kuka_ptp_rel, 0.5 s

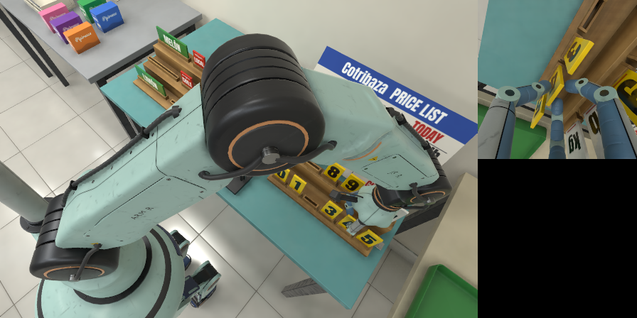R joints 40 36 88 7 50 -44, 415 -357 931, 0 0 -100, 100 0 0, 23, tips 0 -18 146, 17 10 146, -17 9 147. Torso joints 280. Base. Camera 70 -254 1561, 38 32 -87, 67 -74 2

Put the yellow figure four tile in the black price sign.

PTP_REL {A1 0.00, A2 -0.03, A3 0.07, A4 0.00, A5 -0.03, A6 0.00}
GRIP(5.6)
SET_thumb({thumb_x 0.0, thumb_y 5.7, thumb_z 0.0})
SET_index({index_x -5.1, index_y -3.4, index_z 0.1})
SET_middle({middle_x 6.7, middle_y -3.7, middle_z 0.2})
